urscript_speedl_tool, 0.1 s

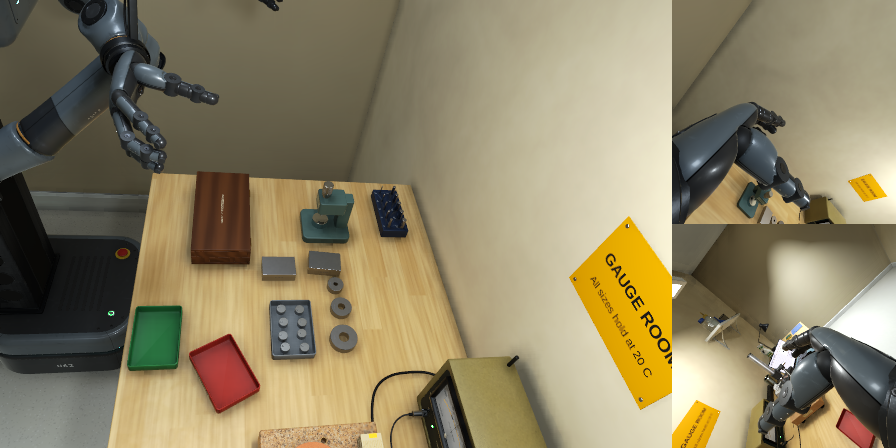R -124 408 515, 92 14 -37, -39 7 -92, 96, tips 17 -13 122, 29 106 124, 6 107 125, -18 107 121. L -82 436 1013, 64 10 -76, -74 -18 -65, 96, tips 17 13 122, 29 -106 124, 6 -107 125, -18 -107 121. Camera 1674, 14 73 66, 98 -19 0

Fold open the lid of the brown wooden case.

speedl(in_tool([0.000, 0.000, 0.000, 0.00, 0.00, 0.00]), a=5) # right
rq_move(0) # right
set_thumb([0.000, 0.000, 0.000]) # right
set_index([0.000, 0.000, 0.000]) # right
set_middle([0.000, -0.020, 0.000]) # right
set_ring([0.000, 0.000, 0.000]) # right
speedl(in_tool([0.000, 0.000, 0.000, 0.00, 0.00, 0.00]), a=5) # left
rq_move(0) # left
set_thumb([0.000, 0.000, 0.000]) # left
set_index([0.000, 0.000, 0.000]) # left
set_middle([0.000, 0.000, 0.000]) # left
set_ring([0.000, 0.000, 0.000]) # left
